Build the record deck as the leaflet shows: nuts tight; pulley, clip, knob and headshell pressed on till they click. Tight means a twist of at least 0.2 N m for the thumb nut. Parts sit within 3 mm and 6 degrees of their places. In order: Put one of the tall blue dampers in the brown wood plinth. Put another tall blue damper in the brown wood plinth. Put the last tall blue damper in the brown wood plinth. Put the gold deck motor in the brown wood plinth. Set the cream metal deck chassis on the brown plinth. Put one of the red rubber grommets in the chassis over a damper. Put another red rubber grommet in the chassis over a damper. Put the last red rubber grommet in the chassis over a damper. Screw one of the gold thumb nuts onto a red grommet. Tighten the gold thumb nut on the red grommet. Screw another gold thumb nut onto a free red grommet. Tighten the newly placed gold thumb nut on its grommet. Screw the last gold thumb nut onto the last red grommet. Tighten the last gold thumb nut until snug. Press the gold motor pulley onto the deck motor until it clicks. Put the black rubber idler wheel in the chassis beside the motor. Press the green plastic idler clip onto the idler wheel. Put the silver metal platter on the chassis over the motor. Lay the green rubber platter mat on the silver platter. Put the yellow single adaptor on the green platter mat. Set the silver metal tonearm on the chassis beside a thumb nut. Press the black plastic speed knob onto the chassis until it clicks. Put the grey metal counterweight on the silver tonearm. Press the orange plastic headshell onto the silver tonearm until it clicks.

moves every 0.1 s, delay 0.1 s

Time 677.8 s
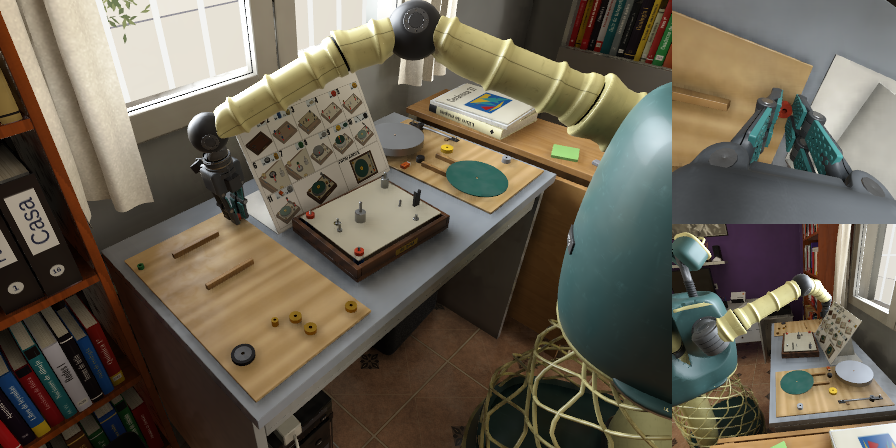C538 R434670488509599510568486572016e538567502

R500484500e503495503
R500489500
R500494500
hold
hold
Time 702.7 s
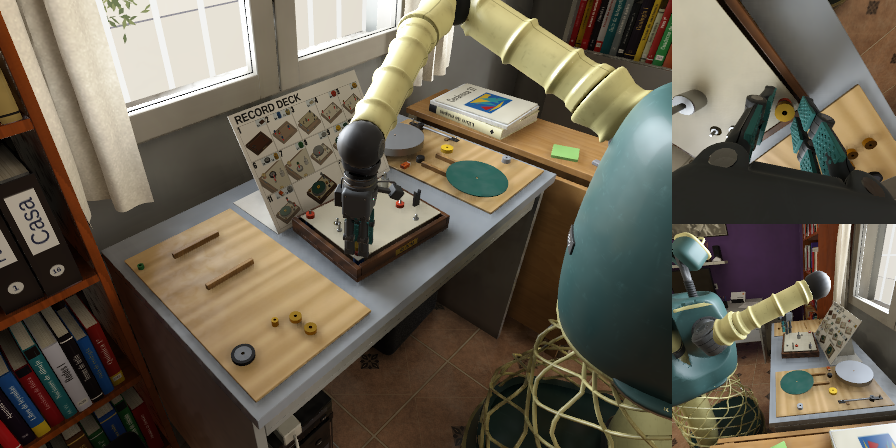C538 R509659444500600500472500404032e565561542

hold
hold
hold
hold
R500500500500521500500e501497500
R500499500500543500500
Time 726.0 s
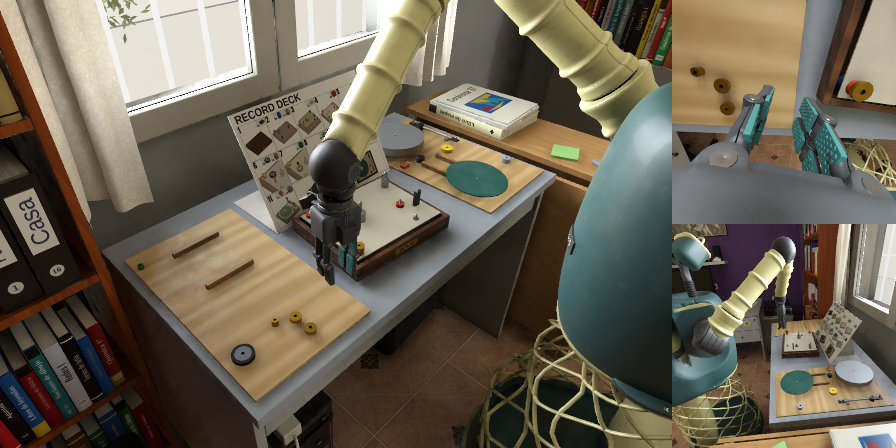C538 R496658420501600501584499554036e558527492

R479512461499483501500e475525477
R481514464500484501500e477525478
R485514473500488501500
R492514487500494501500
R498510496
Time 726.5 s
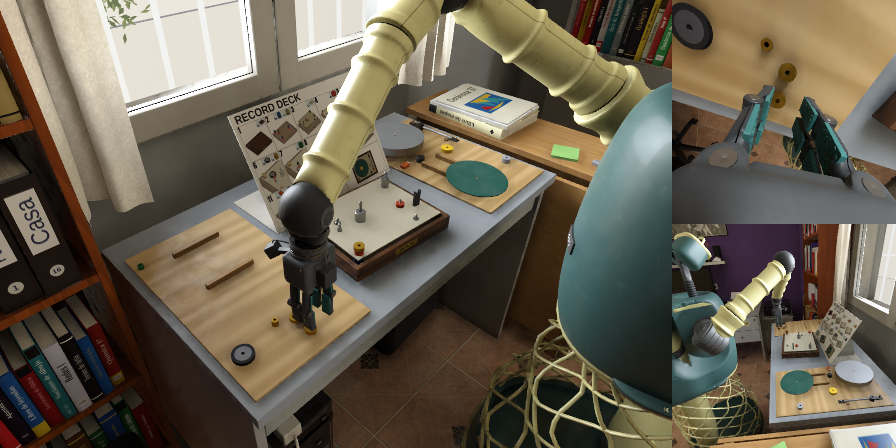C538 R484666400500600501563499578036e544542479

R500505500
R500501501499500500500
hold
hold
hold
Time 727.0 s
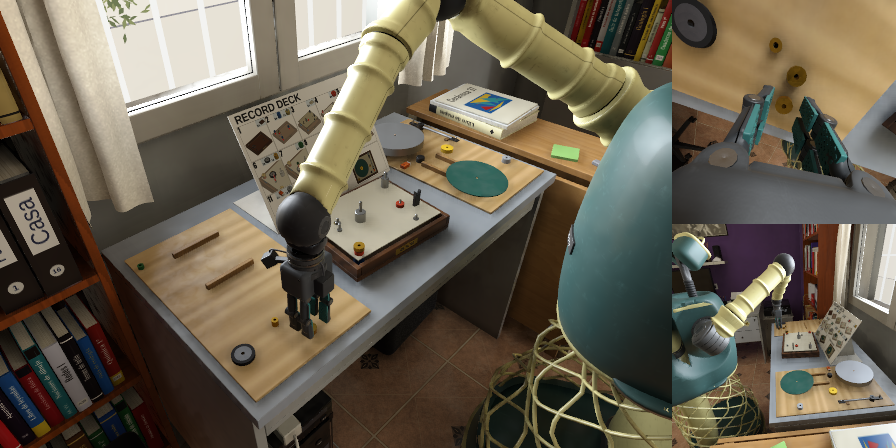C538 R484668399500600500562500578036e543542479

R500506500
R499511501
R499511501
R500508500
R501504500
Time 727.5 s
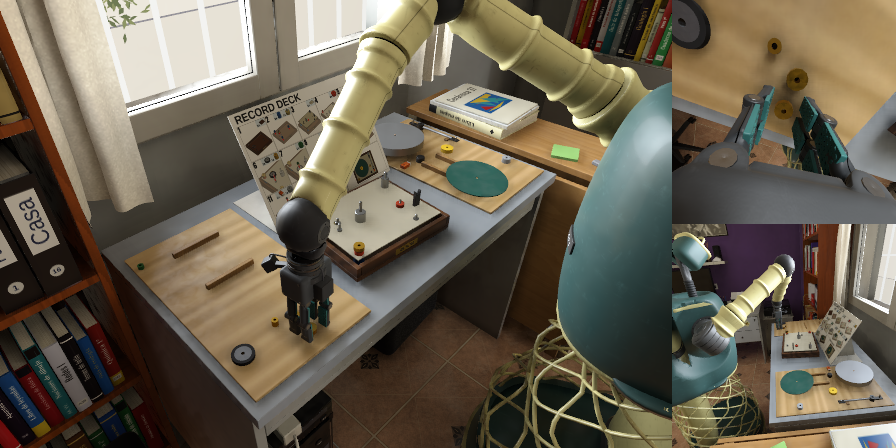C538 R484672400500600500562500578036e542544478

hold
hold
R500500500500500500464
hold
hold
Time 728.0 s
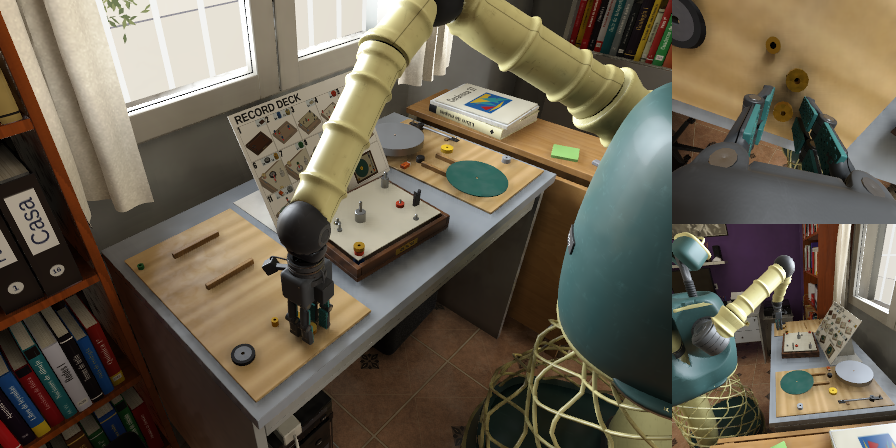C538 R484673400500600500562500578030e542544478

hold
R501499499
R500494499e501499502
R500489499e503496503
R500483500e505493504
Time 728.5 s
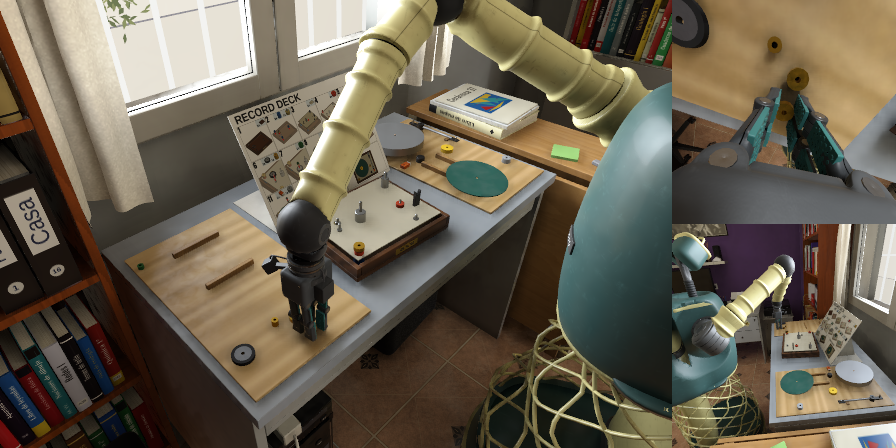C538 R484671399500600500562500578020e542544478

R500479500e506491504
R499482500e505492503
R500489500e503495502
R500496500e501499501
R500499500
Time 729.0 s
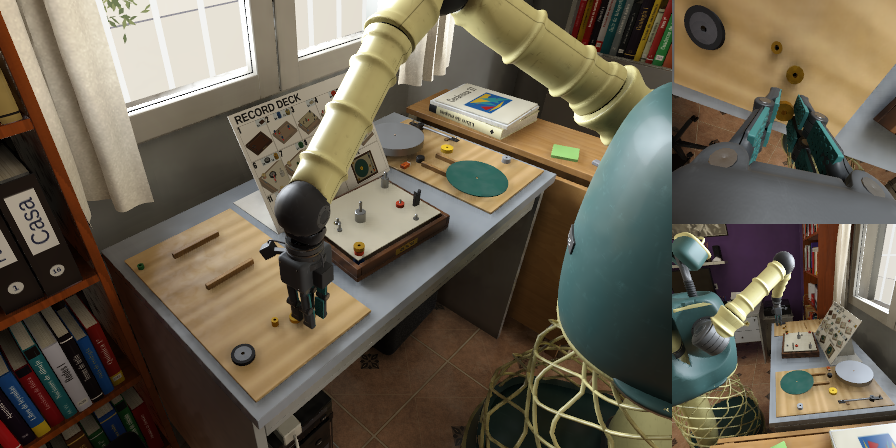C538 R484663399500600500562500578020e545540480

hold
hold
R500499508500497500500
R499497518500494500500
R499495532500490500500e507501529
R499494542500487500500e509503539
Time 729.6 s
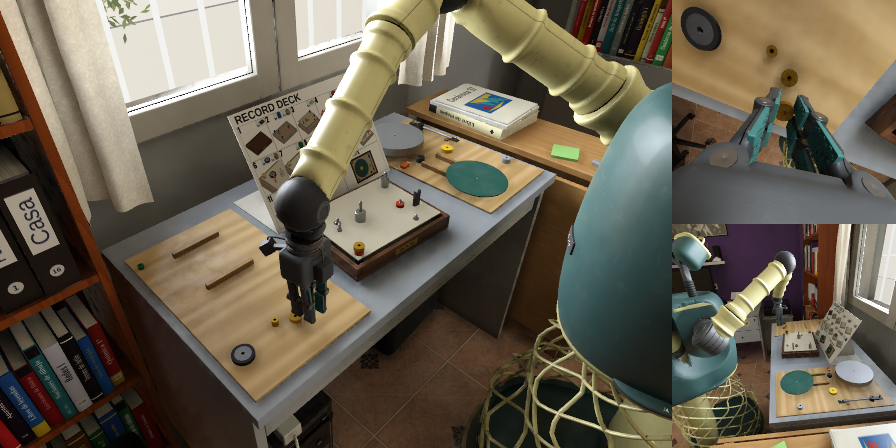C538 R483662403500600500559500581020e546540483

R500494547500485500500e512503543
R499493549501485500500e514503543
R499492548501485500500e515504542
R498492548501484500500e516505540
R498493548500484499500e516506538
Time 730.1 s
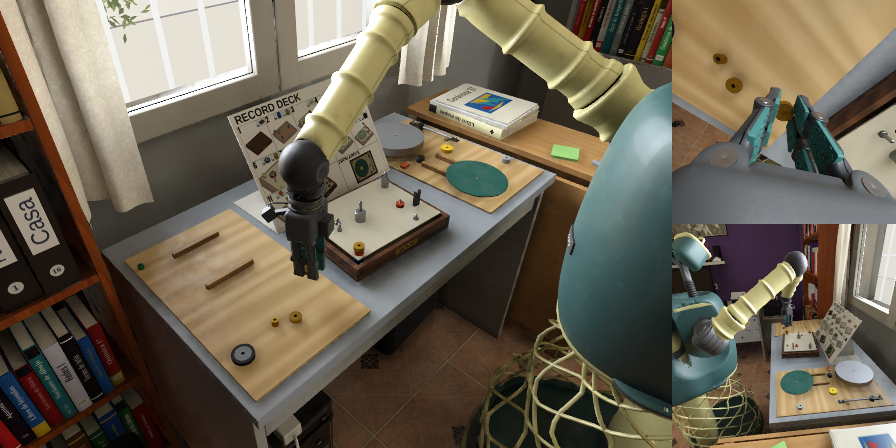C538 R483659429500600500534500594020e553542507

R497493549500485499500e517507537
R496493549501485500500e519508537
R498493549501485500500e520508535
R499493549500484500500e521507534
R501494547500484500500e521508532
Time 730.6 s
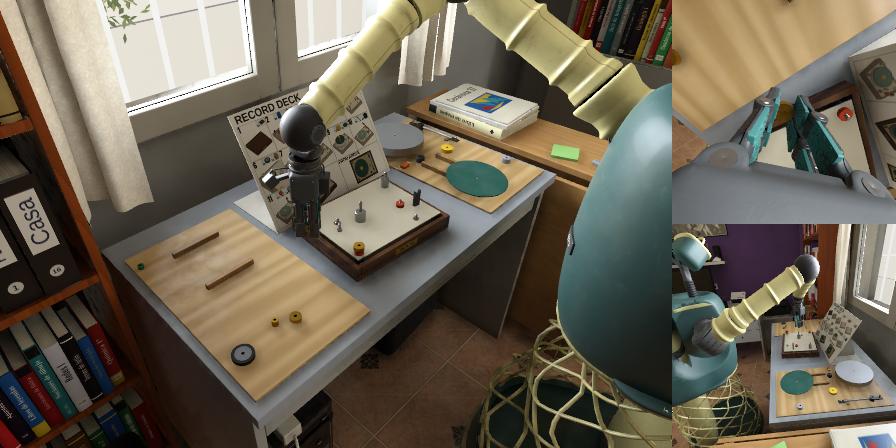C538 R481654459500600500501500600020e566547532

R501497543501486500500e518509528
R500500537501489500500e514509522
R499505522501493500500
R499509508501497500500
R499507501
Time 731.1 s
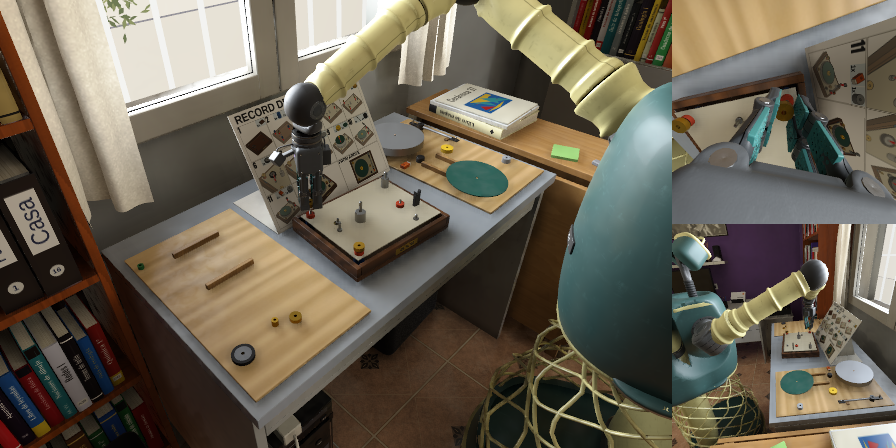C538 R482655478500600500480500598020e571551542

R500503500500500500500
hold
hold
hold
hold
hold
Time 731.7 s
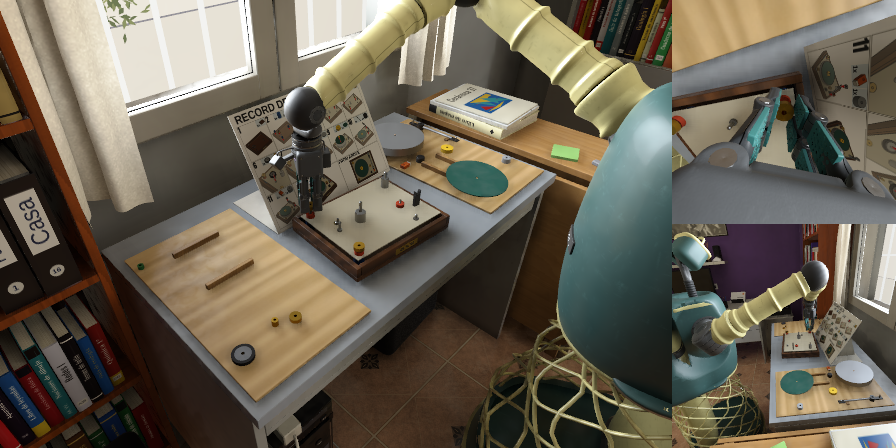C538 R481656478500600500480500598020e571551542

R500501499
R500502499
R500503499
R500503500
R500503500
R500504500
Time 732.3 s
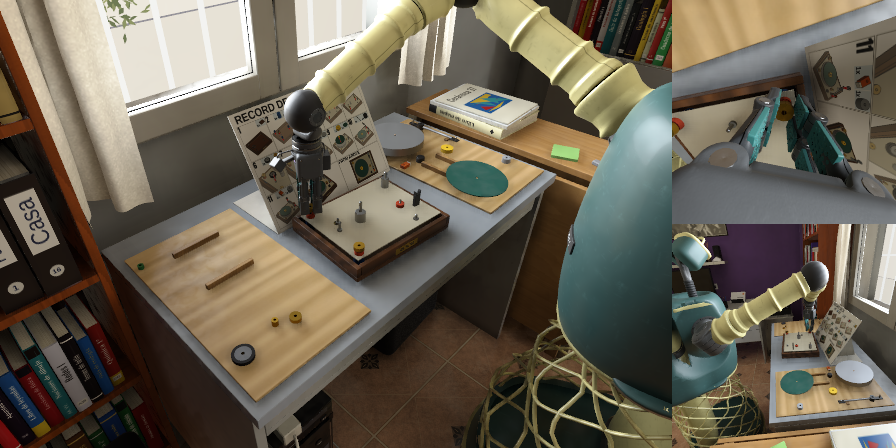C538 R481658478500600500480500598020e571552542

R500504500
R500503500
hold
hold
R500503500500522500500e499496496
R500503500500544500500
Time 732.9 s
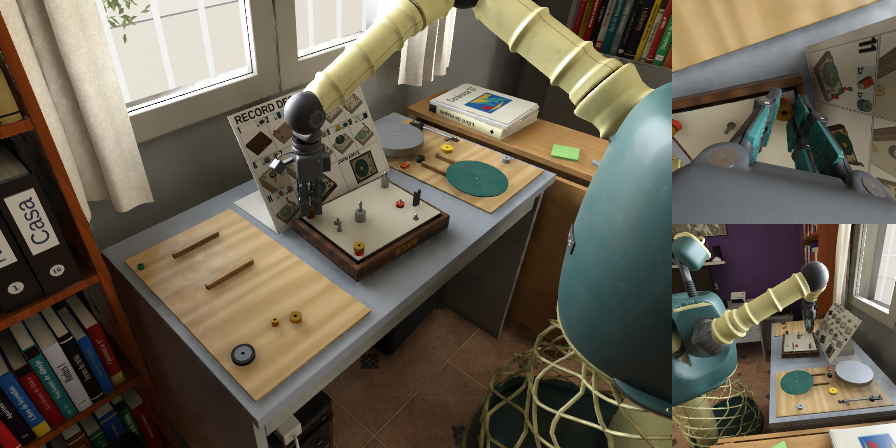C538 R481659478500600500480500598020e570552542

R500503500500552500500e499483486
R501503500500553500500
R501502500500553500500e498481482
R501502500500553500500
R501502500500553500500e497480478
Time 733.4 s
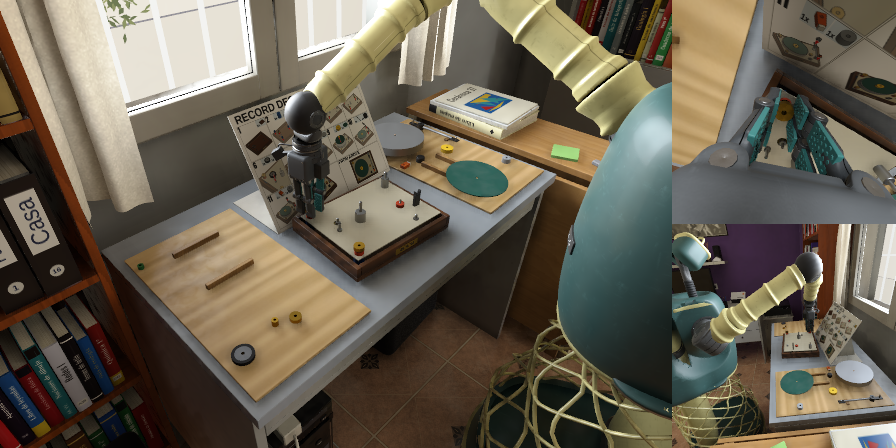C538 R481659478500600500567500574019e570543534

R501502500501553499500e497481477
R501503500500553499500
R501503500500553500500e497479471
R501502500501553500500
R501502500501549499514e496481469
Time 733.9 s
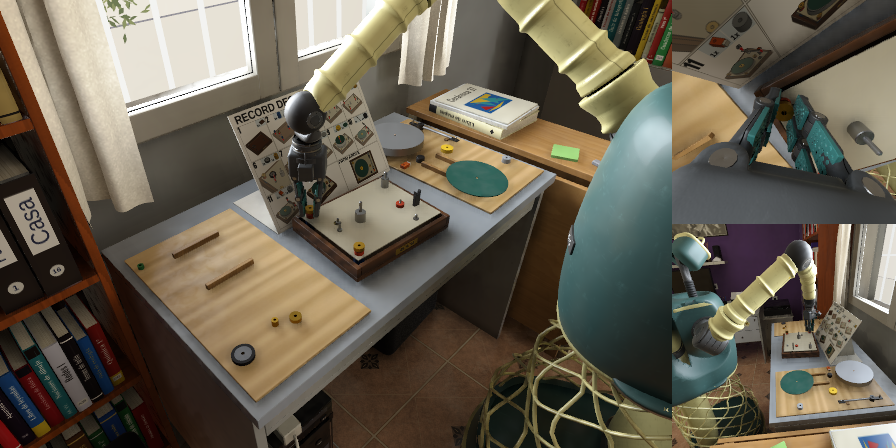C538 R481659478499600499598501482019e569531521

R501502500501530499512
R500501500500511500500
hold
R500500500500496500500
R500500500501477500500
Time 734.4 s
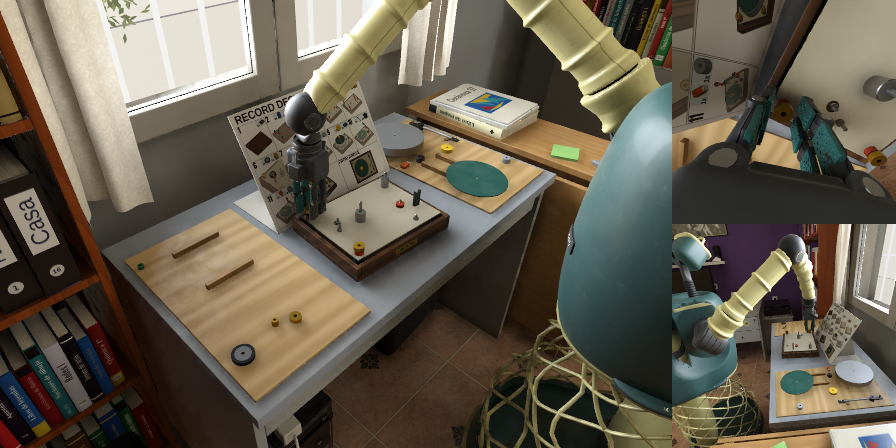C538 R481660478500600500579500439032e568526513

R500500500501458500500e502516525
R500500500500449500500
R500500500500448500500e503522530
R500500499500448500500
R500500499500448500500e502522526
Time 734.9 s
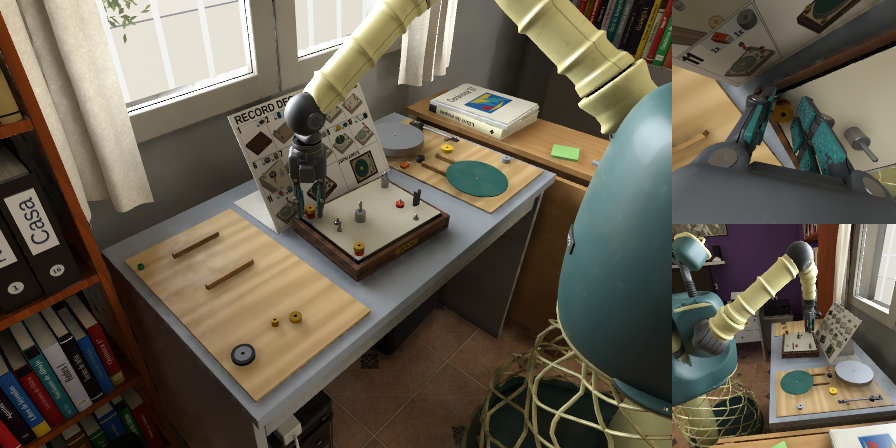C538 R481660478500600500598500519032e569537527

R500500500500448500500
R500501500500448500500e501522521
R500500499500448499500
R500499500500448499500e501521517
R500500500500448500500
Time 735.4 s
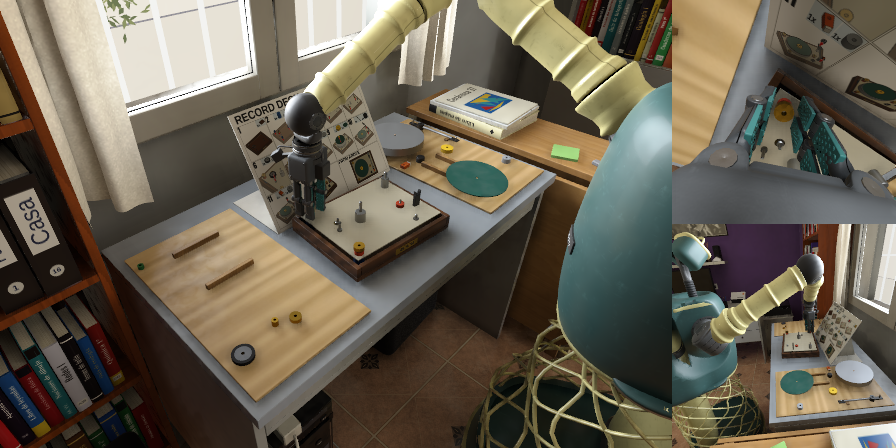C538 R481659478500600500536500593032e570548539

R500500500500448500500e501519515
R500500499500448500500
R500500499500448500500e501518512
R500500499500448500500
R500501500500448500500e500517510
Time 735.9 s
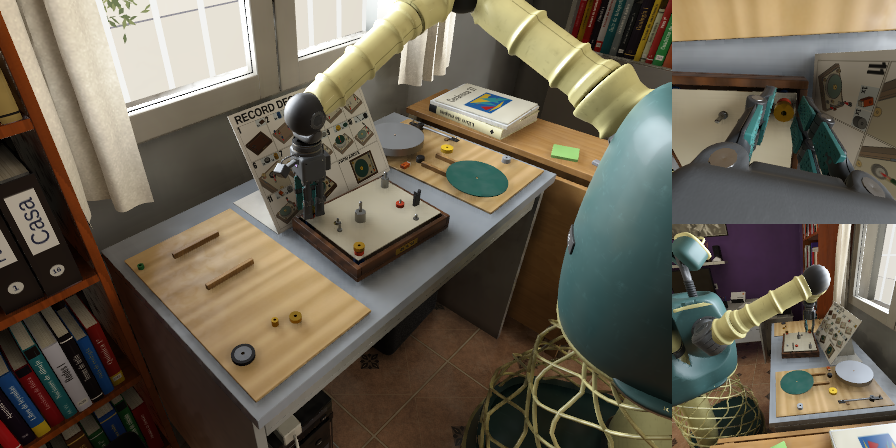C538 R481659478500600500441500580032e570558545

R499500500500448500500
R500500500500448500500e501515509
R500499499500449500500
R501500500500450500500e500514507
R500500500500451500500
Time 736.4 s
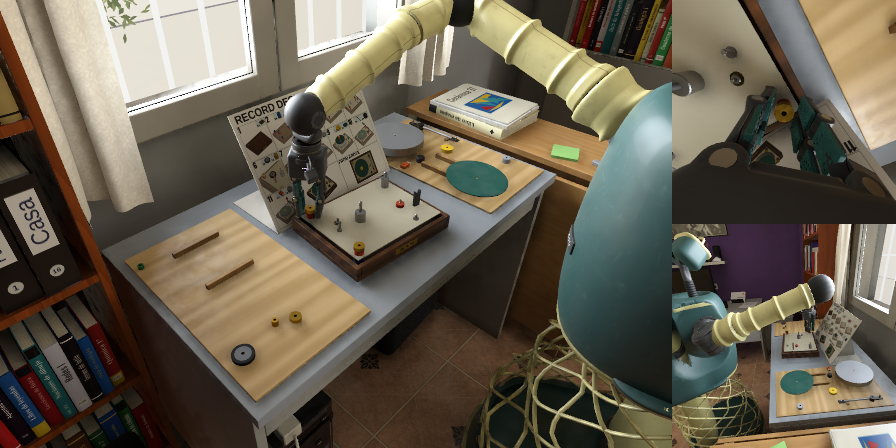C538 R481660478500600500400500504032e571564549

R500501500500451500500e500514506
R500500499500450500500
R500500499500450500500e500512505
R500499500500451500500
R500500500500451500500e500511504
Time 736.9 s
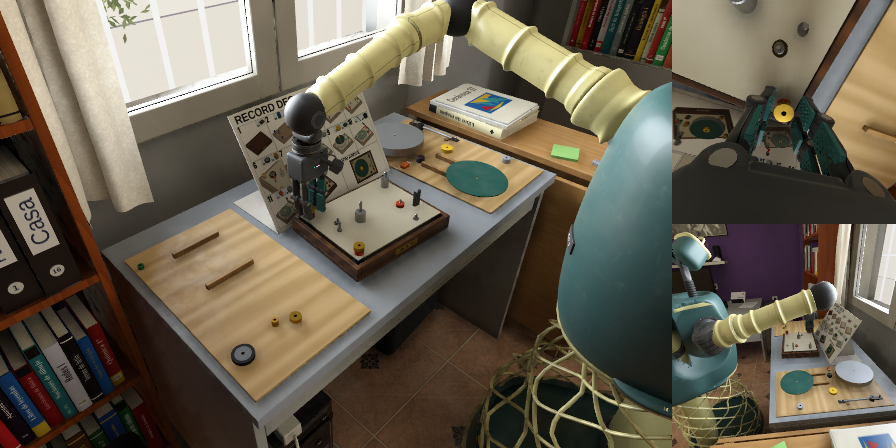C538 R481659478500600500448500415032e571572553

R500500500500464500500
R500500500500484500500
hold
R500500499500500500468
hold
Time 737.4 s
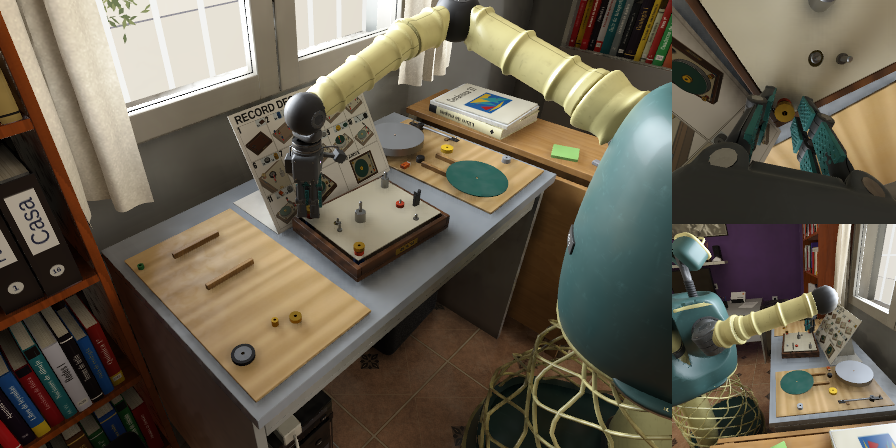C538 R481659478500600500488500401032e571574553

hold
hold
hold
hold
R501500500500521500500e500497499
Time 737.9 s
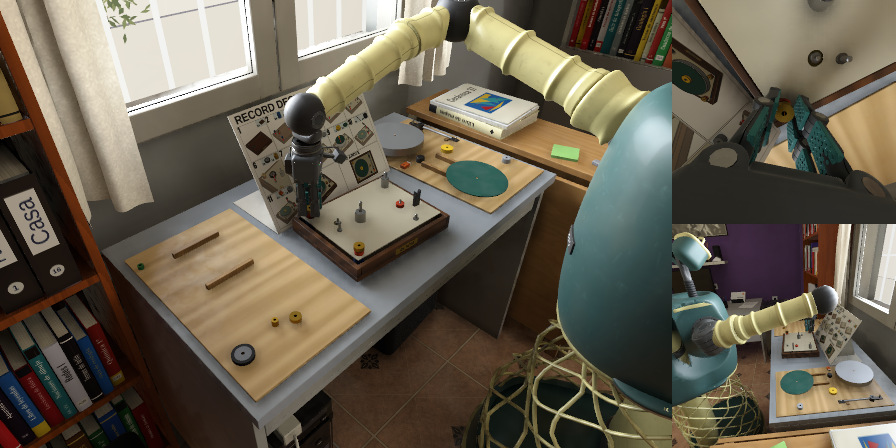C538 R481660478500600500487500401021e571574553

R501500499500543500500
R501500499500549500500e501491497
R501500499500550500500
R501499500500550500500e500490496
R501499500500550500500
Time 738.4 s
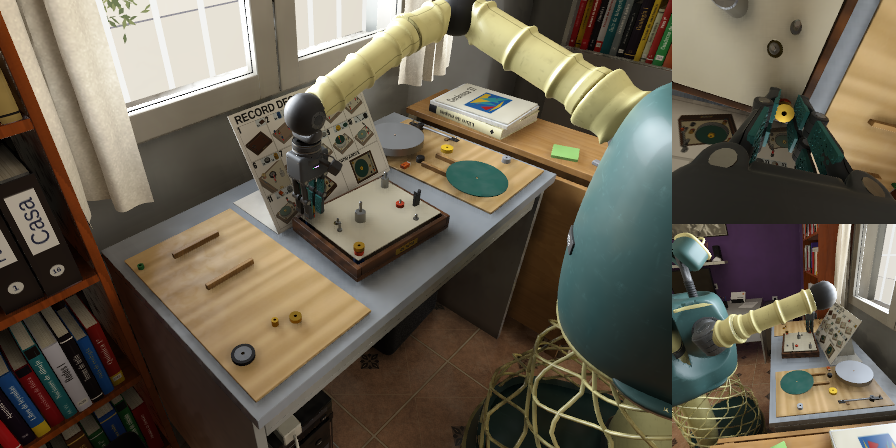C538 R481660478500600500420500440021e571570552

R501499500500550500500e501489496
R501499499500550500500
R501499499500550500500e500487494
R501499499500551500500
R500499499500552500500e500485492
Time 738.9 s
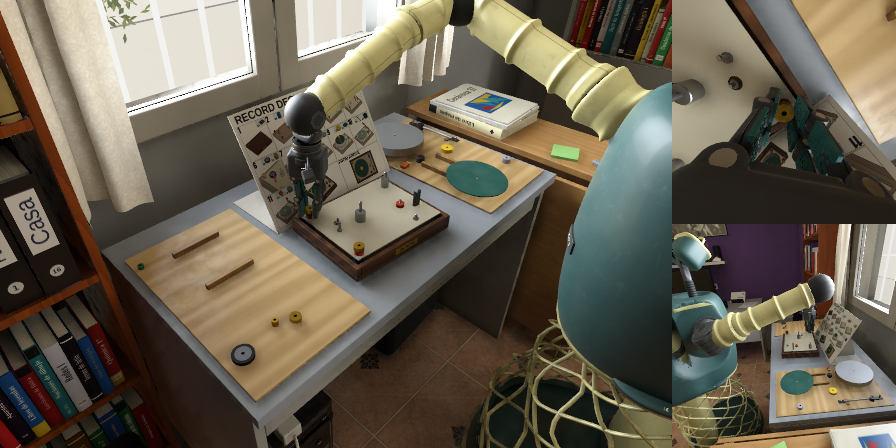C538 R481660478500600500405500532021e571564549

R500499499500552500500e500487492
R500499499500552500500
R500499499500552500500e499483489
R500499499500552500500e499485490
R500499499500552500500e499483488
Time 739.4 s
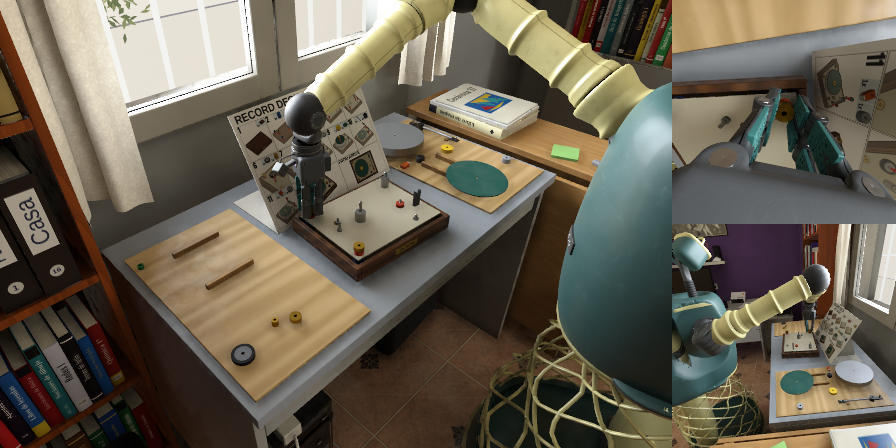C538 R481660478500600500486500599021e570553543

R500499499500552500500e499482486
R500499499500552500500e499481485
R500499500500553500500e499481484
R500499500500553500500
R500499500500552500500e499479480
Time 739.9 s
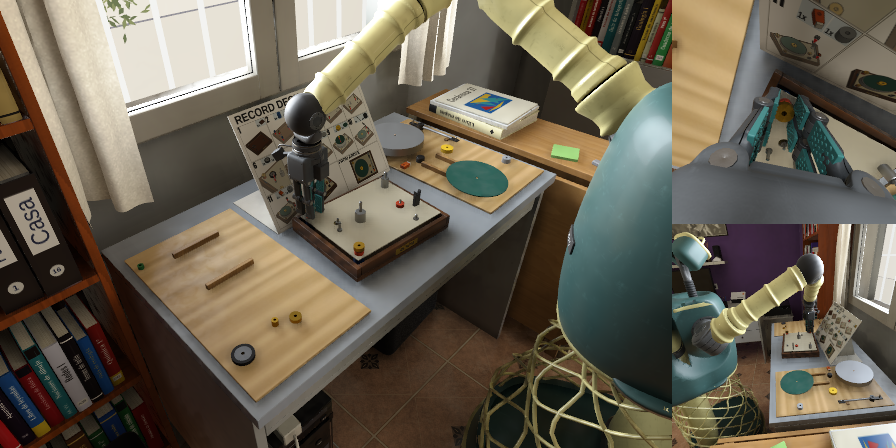C538 R481660478500600500570500572021e570545536

R500499500500552500500
R500499500500552500500e498479477
R500499500500552500500
R501499500500552500500e498479472
R501499500500552499515e498481471
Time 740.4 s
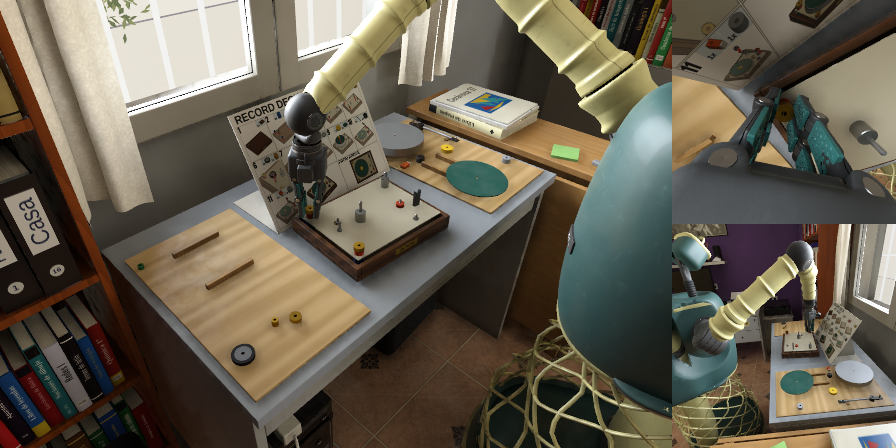C538 R481660478499600499598500480021e569533523

R501499500500538499511
R501499500501516500500
R500498500501503500500
hold
R500501500500486500500e500508513
